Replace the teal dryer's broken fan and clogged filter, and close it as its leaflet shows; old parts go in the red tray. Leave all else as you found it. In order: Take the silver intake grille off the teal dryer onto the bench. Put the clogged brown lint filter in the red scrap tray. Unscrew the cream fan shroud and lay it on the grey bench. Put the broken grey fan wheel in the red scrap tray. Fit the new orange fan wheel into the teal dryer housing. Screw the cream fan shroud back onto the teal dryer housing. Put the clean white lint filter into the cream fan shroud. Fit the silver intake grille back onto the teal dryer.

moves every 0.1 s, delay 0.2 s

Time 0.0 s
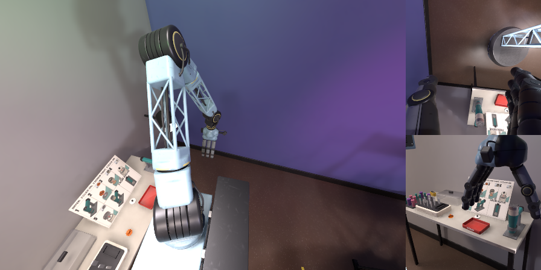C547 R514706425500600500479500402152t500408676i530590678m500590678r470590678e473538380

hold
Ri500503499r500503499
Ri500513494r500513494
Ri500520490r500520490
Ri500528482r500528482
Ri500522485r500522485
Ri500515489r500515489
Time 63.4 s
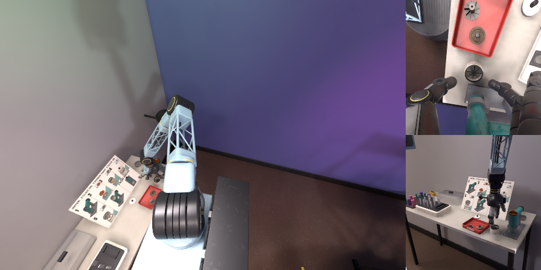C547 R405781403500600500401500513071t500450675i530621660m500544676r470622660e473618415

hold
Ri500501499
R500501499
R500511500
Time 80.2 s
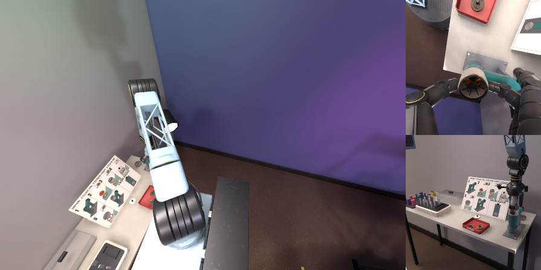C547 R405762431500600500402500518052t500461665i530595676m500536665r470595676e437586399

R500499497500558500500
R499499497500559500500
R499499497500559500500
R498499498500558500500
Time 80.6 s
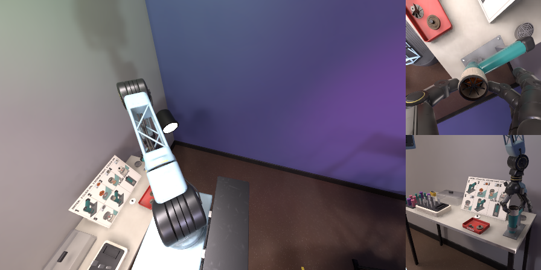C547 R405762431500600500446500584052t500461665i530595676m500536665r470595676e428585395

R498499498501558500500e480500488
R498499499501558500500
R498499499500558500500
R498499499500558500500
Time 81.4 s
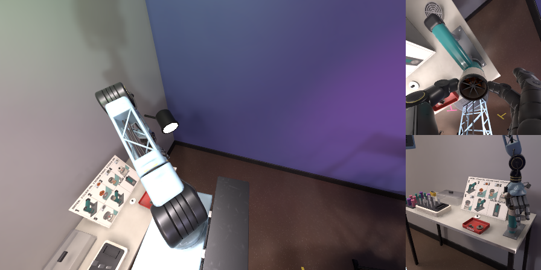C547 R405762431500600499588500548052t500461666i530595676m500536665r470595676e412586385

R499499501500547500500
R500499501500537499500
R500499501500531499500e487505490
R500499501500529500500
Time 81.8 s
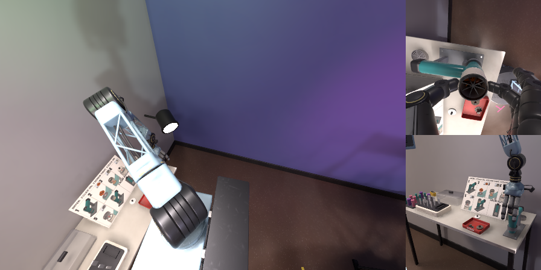C547 R405762430499600500597500475052t500461666i530595676m500536665r470595676e404589380

R501499502500526500500
R502499502500521500500m500477491
R500499500500513499500
hold
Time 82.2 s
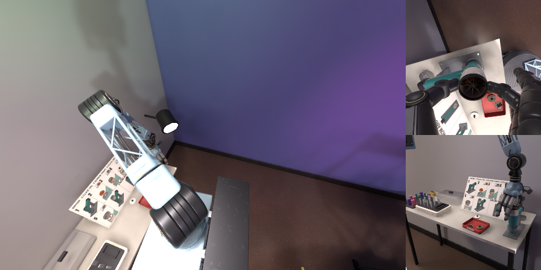C547 R405762431499600500580500440051t500461665i530595676m500535664r470595676e400590377

hold
R500499500t500515495m500478492
Rt500508498m500489497
Rt500500501m500499500
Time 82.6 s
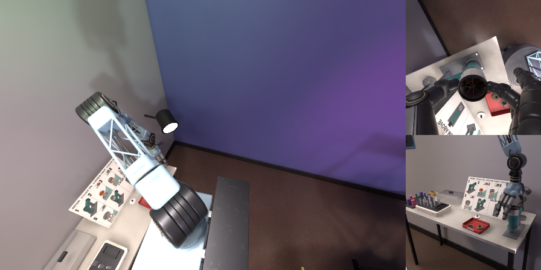C547 R405762431500600500574500433051t500461665i530595676m500535664r470595676e398591375

Rt500499501m500500501
Rt500499502m500500502
Rm500500503
Rt500499503m500500504
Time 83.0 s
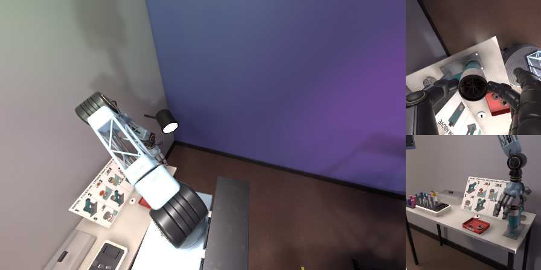C547 R405762431500600500573500432055t500460666i530595676m500537665r470595676e398591375

Rt500495507i500504498m500505509r500504498
Ri500515492m500506509r500515492
Rt500496504i500517491m500506507r500520488
Rt500499500i500521487m500502501r500520488
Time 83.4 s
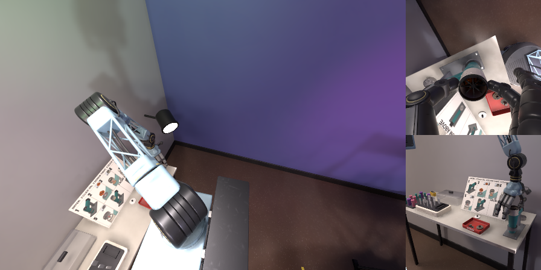C547 R405762431500600500572500431062t500456671i530596675m500541672r470597675e398591375

Rt500500499i500517488r500516489
Rt500500499i500512490r500510492
Ri500507494r500505495
Ri500504497r500503497
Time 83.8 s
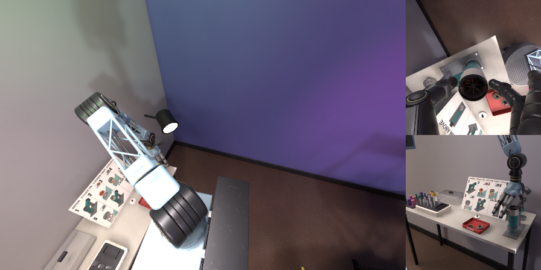C547 R405762431500600500572500431068t500453673i530619662m500544675r470620661e398591375

R500490500
R500475500
R496466494500493500500t500503494m500496494
R491468484500483500500t500507489m500493489
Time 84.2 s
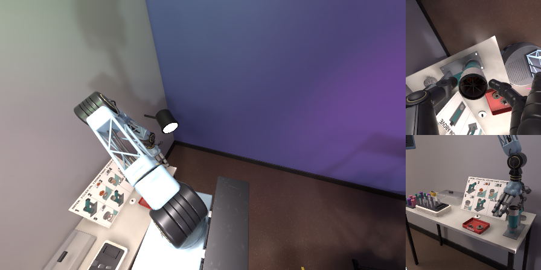C547 R405759431500600500572500431068t500453673i530625657m500544675r470621661e398590374

R484483473500474500500t500510486m500490486
R479502467500471500500t500511489m500490490
R477517462499470500500m500490495
R477522461499470500500m500490498
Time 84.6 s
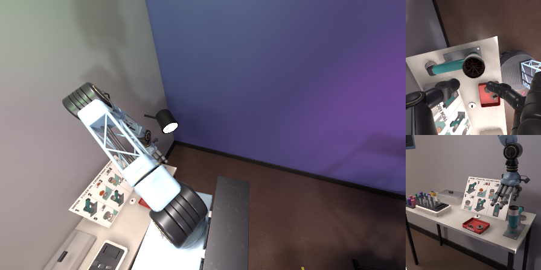C547 R401749424500600501588500452051t500461663i530625657m500535663r470621660e398578370

R477521461500470500500t500503499m500494499
R478521461500470500500t500503501m500495500
R477520461500470500500t500505502m500495500
R477520462500471500500t500506501
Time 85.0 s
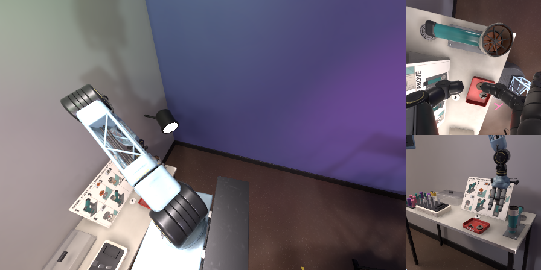C547 R392758408500600500600500492034t500468656i530625657m500525660r470621660e397579368

R477520461500471500500
R478521460499470500500t500504500m500499500
R478521460499470500500t500503500
R477520461500471501500t500499499m500498499r500503497
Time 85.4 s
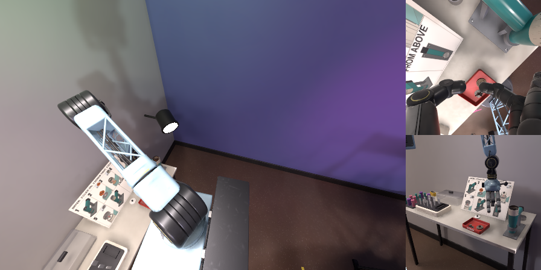C547 R382766393501600500594499534024t500474658i530625657m500521660r470621660e393584366

R477521461500471501500t500502498i500497503m500494497r500500499
R477521461500470500500t500499500i500500499m500499500r500504497
R477522462500470500500t500502501i500500499m500502501
R477522461500470500500i500502498r500508493
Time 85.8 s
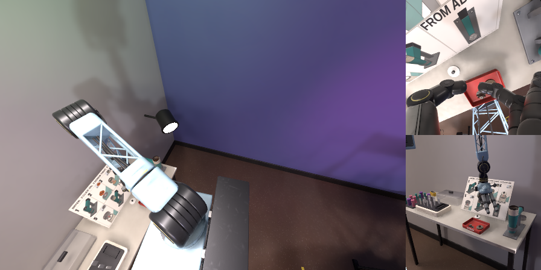C547 R373775377500600500572500569020t500475657i530623658m500518658r470619662e386590361

R482523469500475500500r500505496
R489524481500482501500t500501500
R495520492500490501500
R498512497
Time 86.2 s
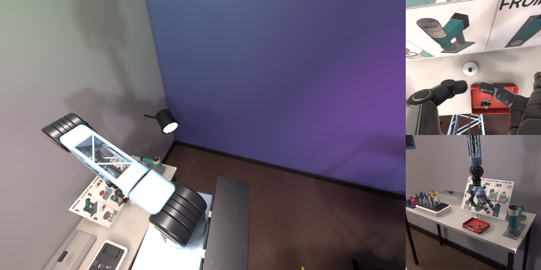C547 R365784363501600500540499592021t500476658i530625656m500521660r470625657e378599352

R498505498
hold
hold
hold
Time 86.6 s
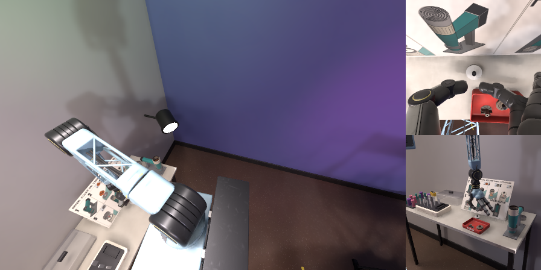C547 R364789362500600500535500594021t500477658i530625657m500521660r470625656e376604352

hold
R500502500
R500511501
R500520503
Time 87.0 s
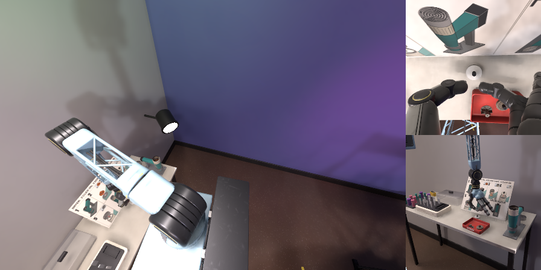C547 R364789362500600500535500594021t500477658i530625657m500521660r470625656e377604352

R500526503r500499500
R499524503
R501520501
R500514501t500502500m500498500r500501500
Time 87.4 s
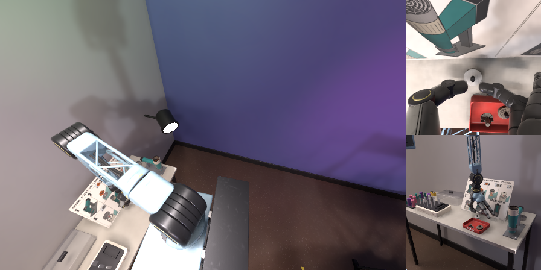C547 R364797362500600500535500594021t500477658i530625657m500521660r470624657e376611353

R500509500t500505500m500495500
R500504500
Rt500504500m500495500
Rt500504500m500495500
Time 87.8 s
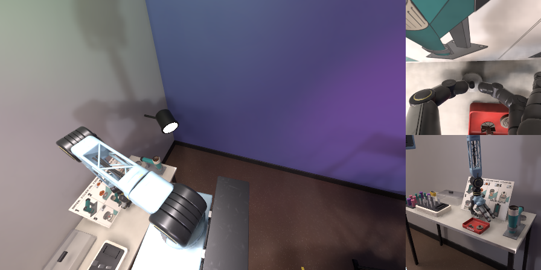C547 R364802363500600500535500594016t500479658i530625657m500518660r470626656e376617353

R500500500m500495500
Rt500504500m500495500
Rt500501498i500499501m500496498
Rt500506495i500494505m500489493r500497503
Rt500510492i500493506m500482487r500493506
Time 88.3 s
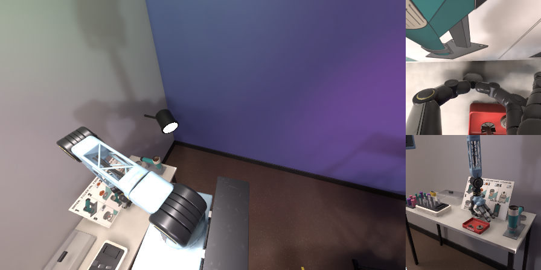C547 R364802363500600500535500594007t500483659i530625657m500514661r470625657e376618354

Rt500512492i500493506m500481487r500490508
Rt500512493i500492506m500480488r500492507
R500496500t500512494i500492506r500492506
R500490500i500492506r500492506
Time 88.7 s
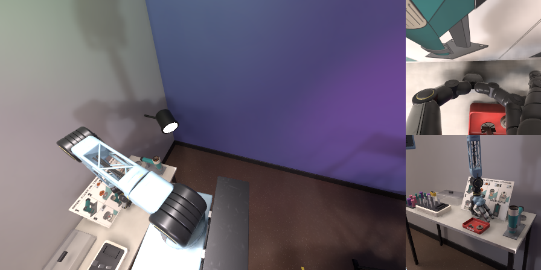C547 R364802363500600500535500594005t500484657i530618663m500512659r470617663e376618354

R500483500i500492505r500492505
R500477500i500492505r500494504
R500478500i500492505
Ri500492504r500495503
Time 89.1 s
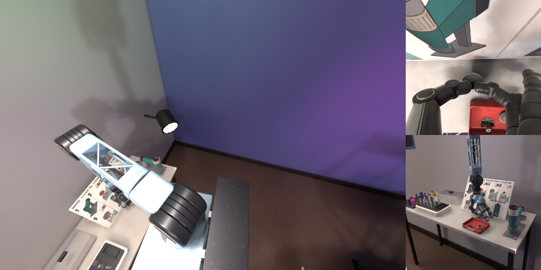C547 R364798363500600500535500594005t500484657i530608670m500512659r470608670e376614354

R501497500r500496502
hold
Ri500495502r500498501
R500497500r500497501
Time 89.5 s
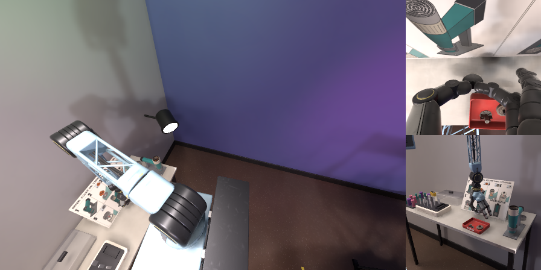C547 R364793363500600500535500594004t500484657i530599674m500512659r470603673e377609353

R500485500
R500470501r500497501
R501456504r500496502
R504449507
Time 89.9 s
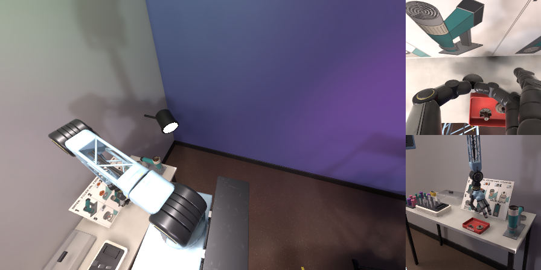C547 R364789363500600500535500594004t500484657i530595676m500512659r470599674e377607353

R508448514r500496502
R513451521
R518456529
R522461535
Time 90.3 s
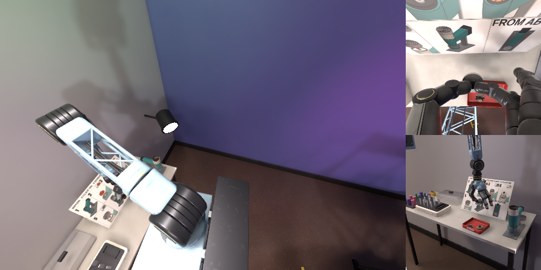C547 R366770367499600501535500594004t500484657i530595676m500511659r470596676e381588352

R524468539
R526474541
R527479544
R529483546499500499500
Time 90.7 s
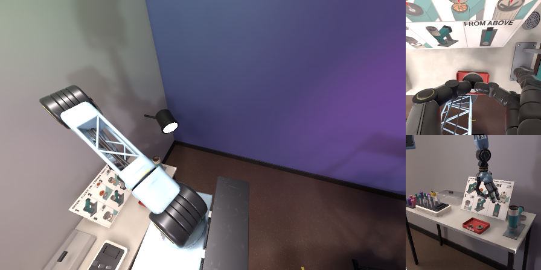C547 R375755381499600500535500594004t500484657i530595676m500511659r470595676e391574358

R529486548499500497500e525494523
R528488548498500495500e518498518
R527490547498500495500e513502514
R527491547498500495500e510505513
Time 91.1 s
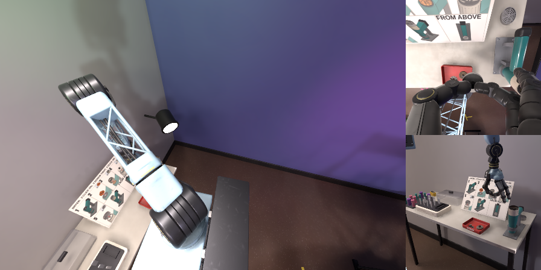C547 R386748399502600499535500594004t500484657i530595676m500512659r470595676e402569367

R528493548498500494500e510508514
R528496548498500494500
R525505544498500494500
R523512537499500495500
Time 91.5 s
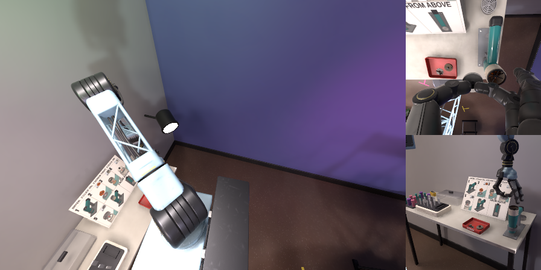C547 R397744419509599496535501594005t500484657i530595676m500512659r470595676e408570374

R513517522500500497500
R506517509
R500512501
R500506499
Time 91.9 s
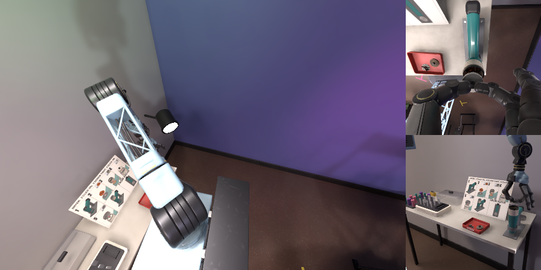C547 R405749431515599494535501594005t500484657i530595676m500512659r470595676e410578380

R499502500
hold
hold
hold
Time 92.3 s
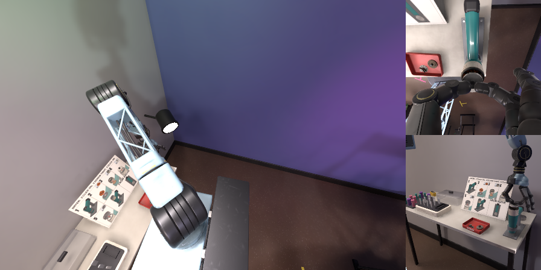C547 R405752432515599495535500594005t500484657i530595676m500512659r470595676e409581381

R500501499
R501503499
R501505499
R500506500
R499505500
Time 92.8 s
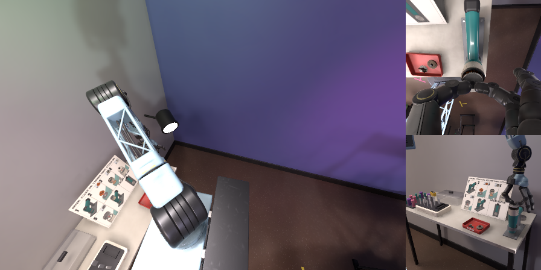C547 R405753431515599495535500594005t500484657i530595676m500512659r470595676e409582382

R498503500
R498501501
R498501501
R500502500501500502500
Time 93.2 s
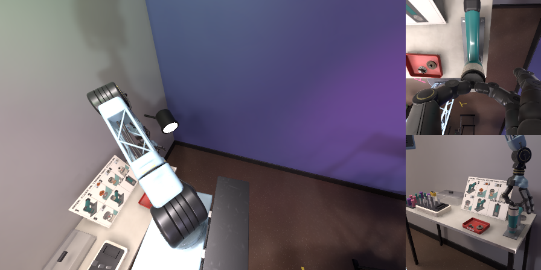C547 R405754431515599495535500594005t500484657i530595676m500512659r470595676e409584382

R500504500502500505500
R502504499502500507500
R503504499503500508500
R502503499503500508500
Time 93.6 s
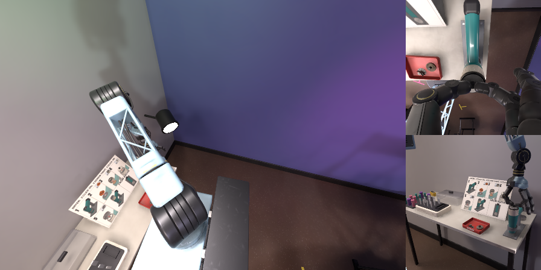C547 R404756432511599496535500594005t500484657i530595676m500512659r470595676e411583383

R502502499503500507500
hold
R501500499500500502500
hold
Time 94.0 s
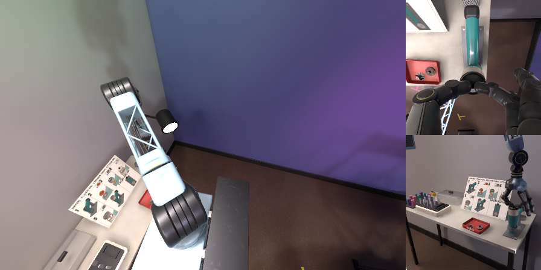C547 R405757431501600500535499594005t500484657i530595676m500512659r470595676e419581388

R500500500
hold
Rt500506497m500489494
Rt500501500m500499500
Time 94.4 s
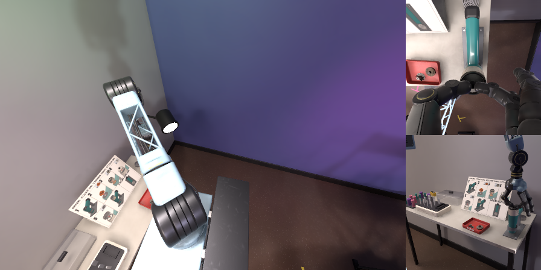C547 R405757431500600500535500594005t500484657i530595676m500512659r470595676e421581389

Rt500499500m500501500
hold
Rt500499499m500500499
Rt500499499m500501499
Rt500495500i500502499m500505500r500502499
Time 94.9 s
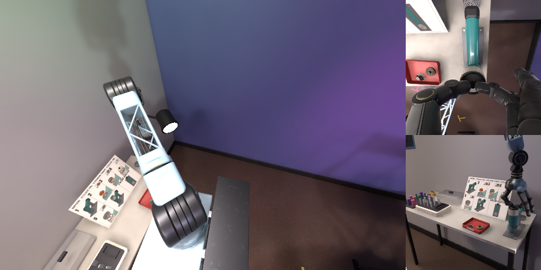C547 R405757431500600500535500594008t500482657i530595676m500514660r470595676e421581389

Rt500492500i500515492m500508500r500515492
Rt500494500i500517491r500519489
Rt500498500i500516490m500504500r500519489
Rt500500501i500516489m500502501r500515489
Ri500513490r500512491
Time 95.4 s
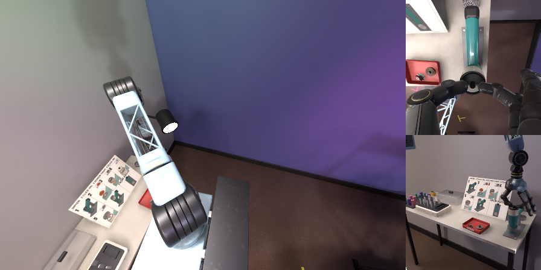C547 R405757431500600500535500594020t500476657i530609669m500520659r470609669e421581390

R497495501t500496501i500510492m500505501r500508493
R491485502t500491501m500509501
R478483506500499500500t500489500i500505496m500511500r500502498
R462491511500498500500t500489501i500503497m500511500
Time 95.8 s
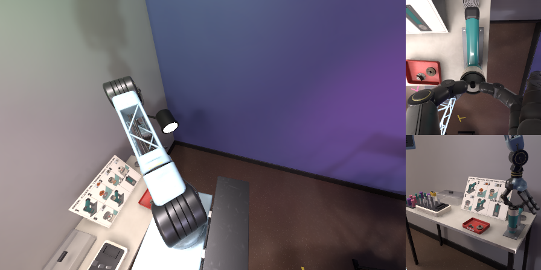C547 R404756432500600500535500594024t500475658i530621661m500523660r470623659e421580389

R451503515500497500500t500489506i500505496m500510505r500501499
R446510516500496500500t500489511i500502498m500509510
R447512515500496500500t500488514m500507512
R448511514501497500500t500492511m500505509
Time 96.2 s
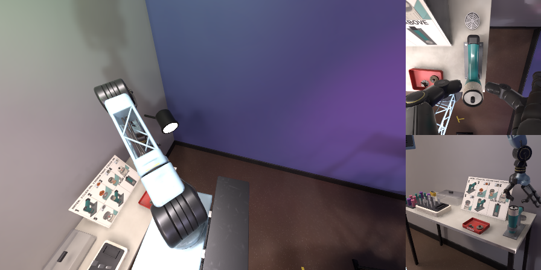C547 R389753436500600499532500595050t500463661i530624658m500536663r470624657e415581385

R448512514501497500500m500505506
R448514514501497500500t500498503m500503504
R452520515501497501500t500497501m500502502
R457529514501497501500t500501499
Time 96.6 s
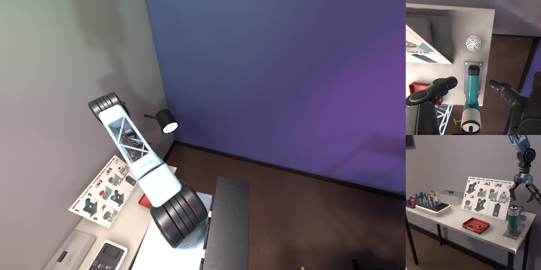C547 R368758442501600499527500596068t500452674i530625657m500544674r470624657e404594382

R468540510501497501500
R479549506501497501500
R490548503501497501500
R496540501
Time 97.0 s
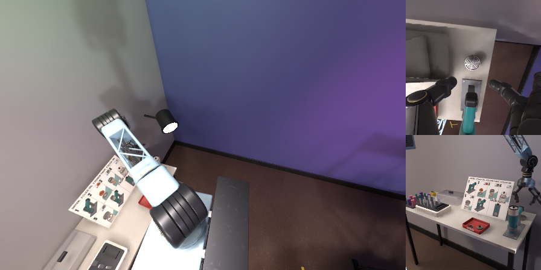C547 R352771447501600500523500597070t500452674i530625657m500545676r470624657e398615380

R499527500501499501500
R501515500
R501506500
hold
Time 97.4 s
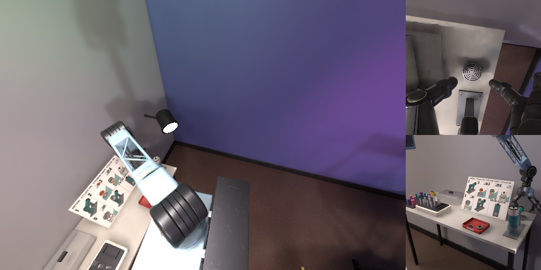C547 R350785447501600500521500598068t500453674i530625657m500545676r470624657e398633381

R500501500
hold
hold
R500510499
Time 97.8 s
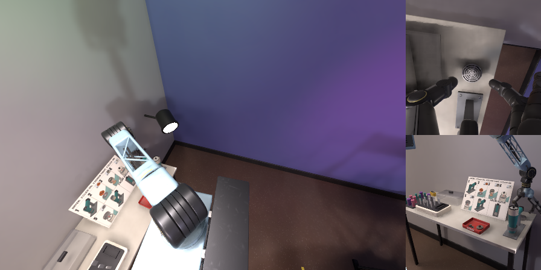C547 R350786447500600500521500598068t500453674i530625657m500545676r470624657e398635381

R500522498
R500529498
R499526500
R499520499
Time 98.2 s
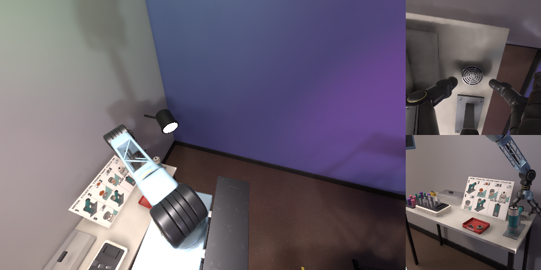C547 R350792447501600500521500598068t500453674i530625657m500545676r470624657e398639380

R500515499t500501497m500498497
R500509500t500505492m500495492
R501505500t500508487m500492487
R500503500t500510487m500490488
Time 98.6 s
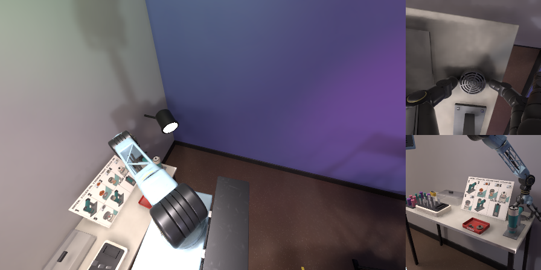C547 R349799447501600500521500598066t500454672i530625657m500544674r470624657e400650379

R500503500t500509491m500490492
R500503500t500507499i500499501m500497501r500500501
Rt500505506i500494505m500487499r500495505
Rt500510506i500493506m500476495r500493506
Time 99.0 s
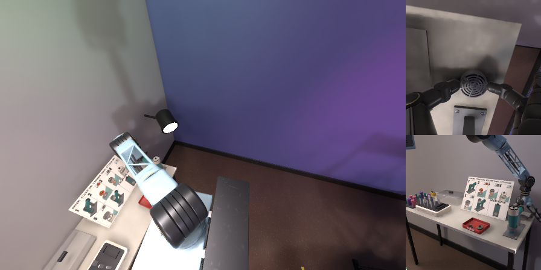C547 R350801447500600500521500598053t500462660i530625657m500538663r470624657e400652379

Rt500513503i500493506m500473492r500491508
Rt500516497i500492506m500475488r500491507
Rt500518492i500492506m500477488r500492506
R500501499i500492506r500492506
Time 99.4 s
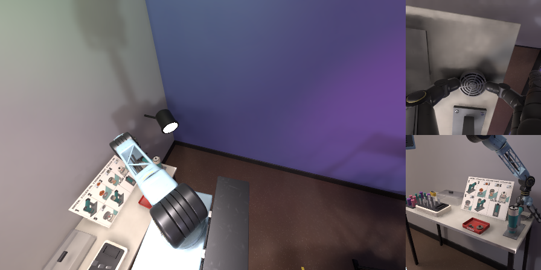C547 R349801447500600500521500598051t500460668i530618663m500534665r470617663e400652379

R500496500i500492505m500478490r500492505
R500488500t500518492i500492505
R500478500i500492505r500498501
R500475500t500517493i500492504r500496502
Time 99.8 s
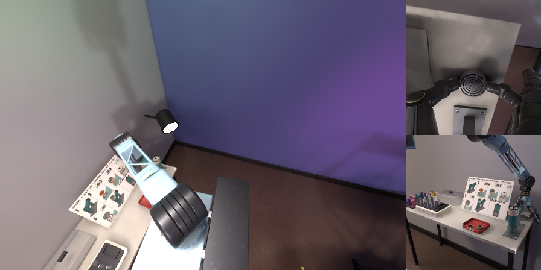C547 R350800447500600500521500598051t500461666i530608670m500535663r470608670e400651379

R501482500i500494503r500495503
hold
Ri500496502r500496502
hold
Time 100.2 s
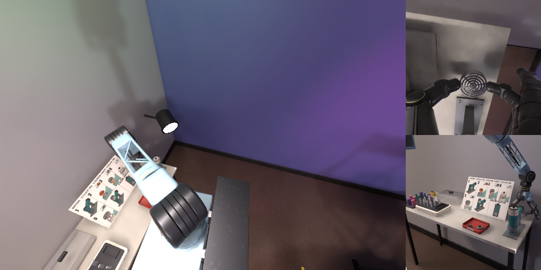C547 R350792447500600501521500598051t500461665i530599674m500535663r470603673e398641380

hold
R500484500i500497501m500477491r500498501
R499466500
R498448500
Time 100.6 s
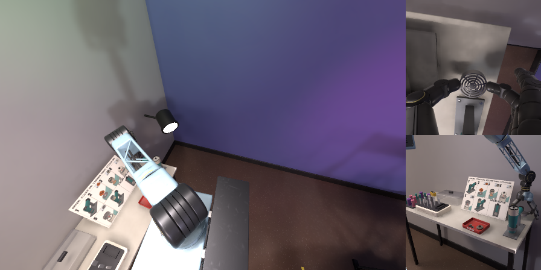C547 R350792447500600500521500598051t500461665i530596676m500535663r470600674e398641380

R501443498
R508441498
R518445496
R533456492e515441504
